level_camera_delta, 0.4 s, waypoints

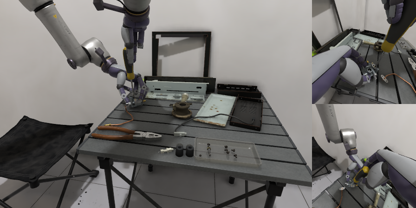R -82 139 663, -8 99 11, -7 -11 99, 14, tips 14 36 136, 24 69 138, 6 63 137, -11 28 71. L -82 297 710, 19 78 -60, -95 0 -31, 31, tips 17 -29 136, 24 -73 137, 6 -79 137, -11 -28 70. Camera 320, 0 40 91, 100 1 0

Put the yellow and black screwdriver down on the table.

R500491500500500500487t503521493i499481493m500497499r500500500 L499505498500500500485t496482495i501504499m499516494r500500500
